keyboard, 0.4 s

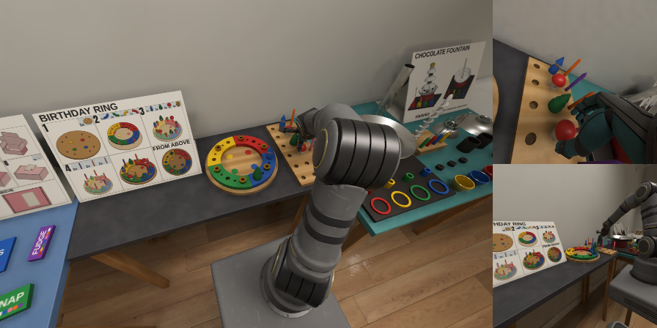R 214 549 548, 0 100 0, 43 0 90, 48, tips 12 9 105, 18 69 105, 3 69 106. Base. Camera 617, 0 78 63, 100 0 0

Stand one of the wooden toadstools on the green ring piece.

> f9 x1
